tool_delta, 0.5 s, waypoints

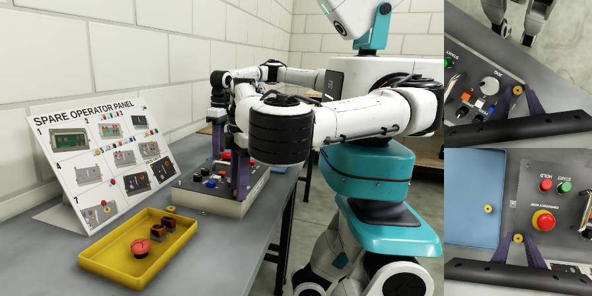R -1 334 1034, 0 100 0, -40 0 -92, 36. L 53 335 701, 0 100 0, 32 0 -95, 36. Base. Camera 407, 1 30 96, 100 -3 0

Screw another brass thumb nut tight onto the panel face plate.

R500500500500500380500 L500500501500500380500 B500500500
